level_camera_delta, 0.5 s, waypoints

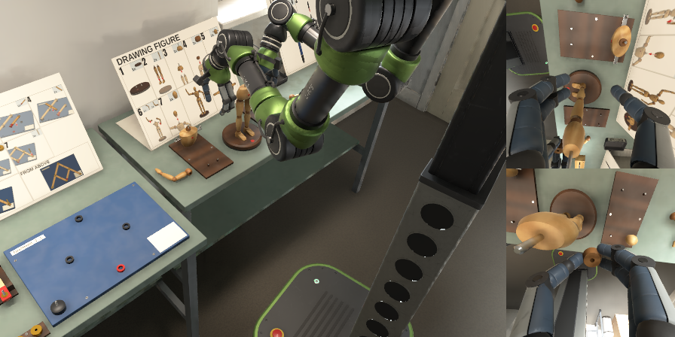R 85 810 1168, 1 100 1, 54 -2 84, 19, tips 0 -18 145, 12 17 146, -12 18 146. L -56 816 1107, 1 100 -1, -69 1 72, 58, tips 0 38 145, 12 -37 147, -12 -37 147. Base. Camera 990, 4 70 72, 100 -6 0

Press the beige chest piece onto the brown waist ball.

R441424489499526500486t500516494i500487495m500486495 L413582500500501500502t500501500i500498500m500499500 B500500500
